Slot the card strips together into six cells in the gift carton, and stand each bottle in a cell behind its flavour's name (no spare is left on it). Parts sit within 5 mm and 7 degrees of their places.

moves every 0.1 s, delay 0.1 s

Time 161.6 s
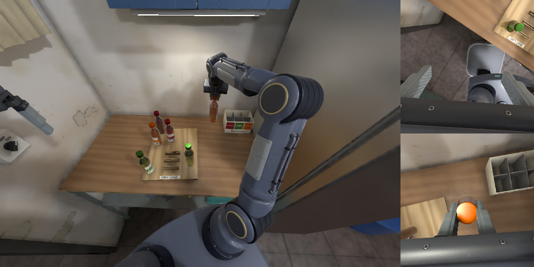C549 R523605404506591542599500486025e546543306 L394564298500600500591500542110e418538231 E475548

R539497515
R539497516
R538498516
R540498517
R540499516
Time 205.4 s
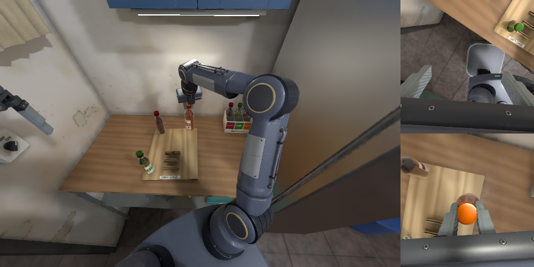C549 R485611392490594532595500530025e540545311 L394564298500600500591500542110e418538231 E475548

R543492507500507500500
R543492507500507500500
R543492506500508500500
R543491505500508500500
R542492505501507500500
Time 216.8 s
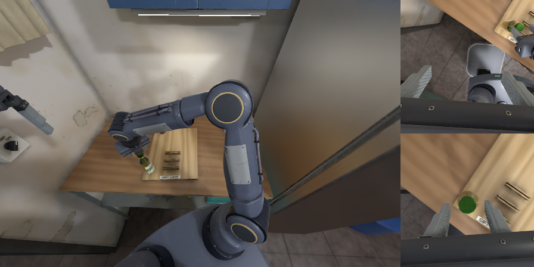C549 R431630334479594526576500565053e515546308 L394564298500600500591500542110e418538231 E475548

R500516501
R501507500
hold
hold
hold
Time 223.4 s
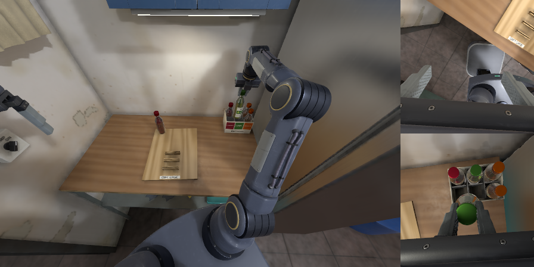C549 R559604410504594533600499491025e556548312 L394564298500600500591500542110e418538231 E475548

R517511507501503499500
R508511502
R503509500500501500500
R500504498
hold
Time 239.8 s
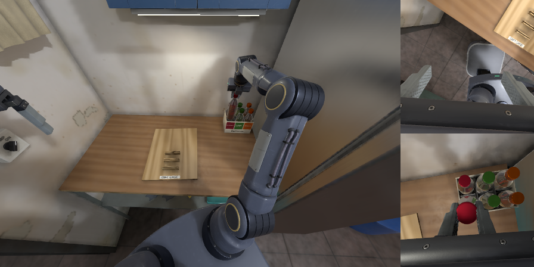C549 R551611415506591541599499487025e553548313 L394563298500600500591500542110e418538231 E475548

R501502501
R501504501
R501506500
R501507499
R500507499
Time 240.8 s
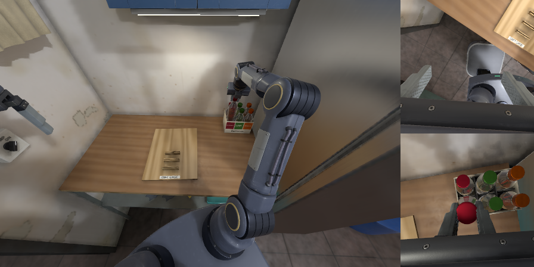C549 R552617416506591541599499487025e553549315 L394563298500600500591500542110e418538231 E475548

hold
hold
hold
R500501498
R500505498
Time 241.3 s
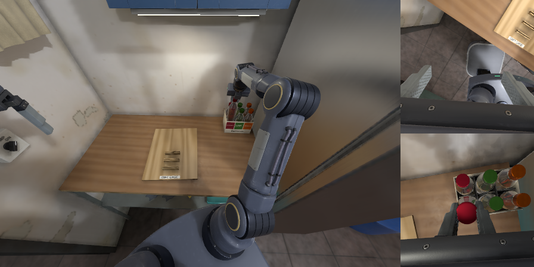C549 R552618416506591541599499487025e553549315 L394563298500600500591500542110e418538231 E475548

R500511499
R500515500
R499519499
R500521498
R500521498
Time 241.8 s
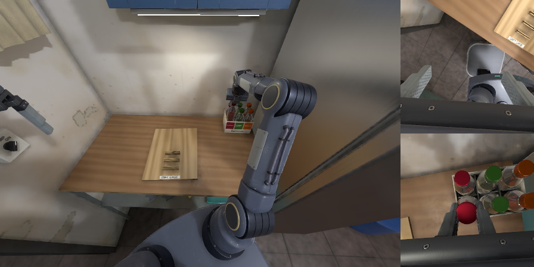C549 R552626416506591542599499487025e553550316 L394563298500600500591500542110e417538231 E475548

R501521499
R500519499
R499516498
R499510498
R500506497
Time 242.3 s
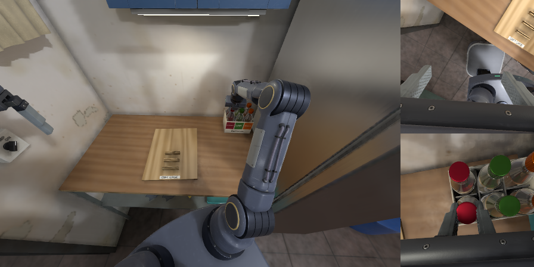C549 R552637416506591542599499487025e553552320 L394563298500600500591500542110e417538231 E475548

R500501498
hold
hold
R500499499501500500519
hold
hold
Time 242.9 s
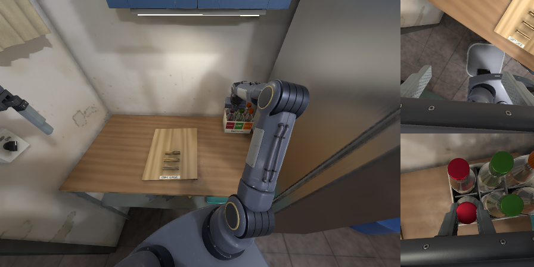C549 R552638416506591541599499487025e553553320 L394563298500600500591500542110e418538231 E475548

hold
hold
hold
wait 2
R500493497
R500486495
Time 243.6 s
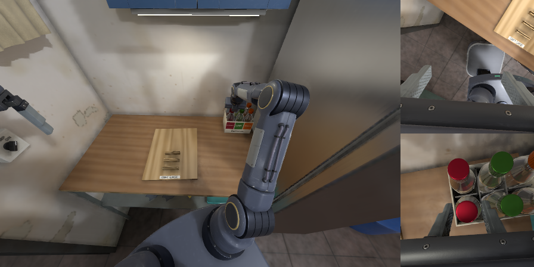C549 R552638416506590542599499487044e553553320 L394563298500600500591500542110e418538231 E475548

R500475493
R500468491500500500504
R499463488499501500500
R499462484497503501519
R498467477494505502500
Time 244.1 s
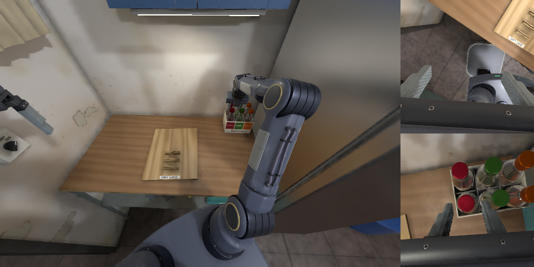C549 R552626413506591542599499486044e554548314 L394563298500600500591500542110e418538231 E475548

R497473469491507503522
R496478465489509503500
R497479464489510503518
R497479464488510503500
R497480464488510503514
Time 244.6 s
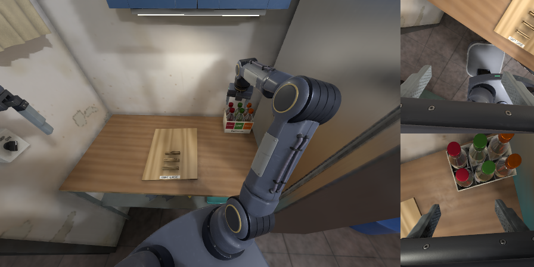C549 R550612398506596527596501474092e554544305 L394563298500600500591500542110e418538231 E475548

R496482468489509503500
R496484472491508503504
R497488479494505502500
R498492486496503501500
R499496492497502501500
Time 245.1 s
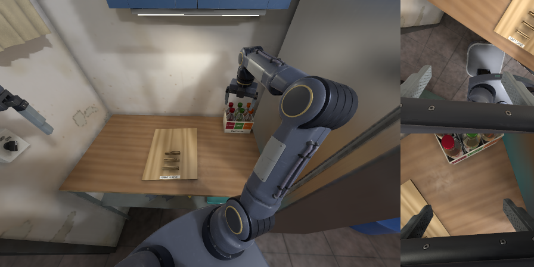C549 R548604384504599510592500460110e555541300 L394563298500600500591500542110e418538231 E475548

hold
hold
hold
hold
hold
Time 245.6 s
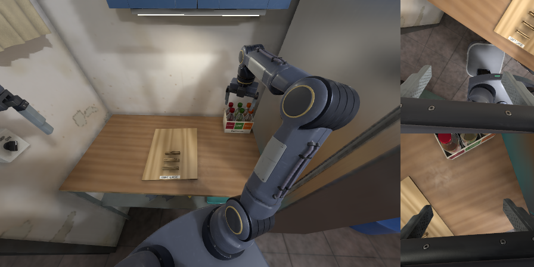C549 R548603382503600508591500458110e555541299 L394563298500600500591500542110e418538231 E475548

hold
hold
hold
hold
hold
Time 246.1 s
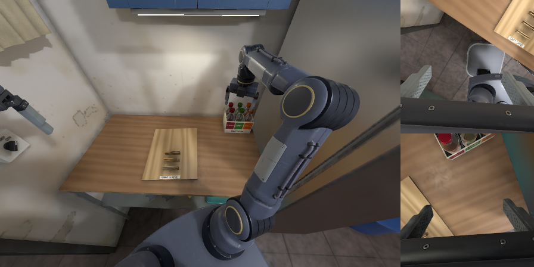C549 R548603382503600508591500458110e555541300 L394563298500600500591500542110e418538231 E475548

done
